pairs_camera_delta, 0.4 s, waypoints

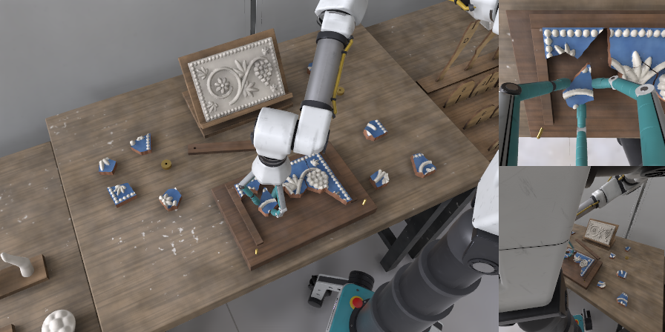R 48 90 1062, 0 54 84, 100 6 -4, 36, tips 0 -26 199, 20 11 199, -22 12 199. Base. Camera 997, 0 -55 -84

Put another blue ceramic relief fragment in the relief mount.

position x=+0 y=+6 z=+11 rotation rx=+0.0 ry=+0.0 rz=+0.1 grip=-15 thumb thumb_x=+0 thumb_y=+17 thumb_z=-5 index index_x=-16 index_y=-14 index_z=-7 middle middle_x=+16 middle_y=-15 middle_z=-6 | base forward=+0 left=+0 turn_left=+0.0
